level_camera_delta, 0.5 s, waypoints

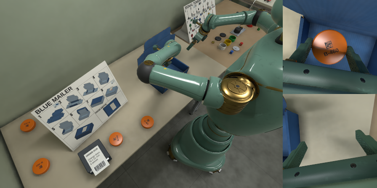R 368 733 922, -29 94 19, 55 0 84, 110. L 120 756 717, -24 94 24, 72 0 70, 75. Base. Camera 868, 0 83 55, 100 -1 0

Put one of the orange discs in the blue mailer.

R499500500 L500580501500500500486 B500500500
